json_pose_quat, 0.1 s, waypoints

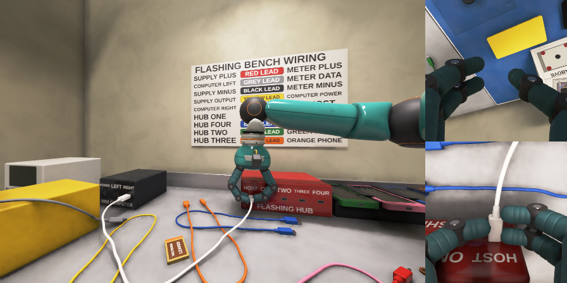R 473 -283 34, 3 2 -100, 51 86 3, 8, tips 0 -13 129, 12 12 130, -12 11 130. L 335 436 235, 19 9 -98, -44 90 0, 24, tips 0 21 146, 12 -20 147, -12 -20 147. Base. Head -25 0. Camera 181 -38 190, 91 -42 0, -42 -91 0
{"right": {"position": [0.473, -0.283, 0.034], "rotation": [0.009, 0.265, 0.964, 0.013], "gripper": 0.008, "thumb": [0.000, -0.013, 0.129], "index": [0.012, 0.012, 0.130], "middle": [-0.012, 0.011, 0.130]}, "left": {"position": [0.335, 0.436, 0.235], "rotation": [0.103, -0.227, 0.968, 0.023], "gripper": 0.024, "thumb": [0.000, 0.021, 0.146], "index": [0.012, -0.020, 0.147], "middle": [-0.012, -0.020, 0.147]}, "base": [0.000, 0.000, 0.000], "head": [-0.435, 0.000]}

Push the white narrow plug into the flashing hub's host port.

{"right": {"position": [0.472, -0.282, 0.033], "rotation": [0.009, 0.265, 0.964, 0.014], "gripper": 0.000, "thumb": [0.000, -0.007, 0.125], "index": [0.012, 0.005, 0.126], "middle": [-0.012, 0.006, 0.128]}, "left": {"position": [0.336, 0.436, 0.235], "index": [0.012, -0.019, 0.147]}, "head": [-0.440, 0.000]}
